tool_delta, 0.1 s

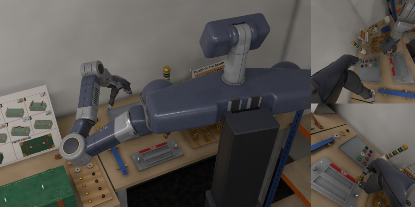R 48 1238 1211, 0 100 0, -48 0 88, 3, tips 15 34 124, 16 60 125, 7 45 62, -10 42 56, -22 41 51. L -142 1042 1206, 0 100 0, -62 0 -79, 96, tips 15 12 123, 21 -106 124, 4 -106 125, -13 -107 122, -28 -104 102. Base. Camera 2147, 0 66 75, 100 0 0

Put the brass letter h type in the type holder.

R503491535500500506497t502514496i503486495m500499501r500500500l500500500 L500499500
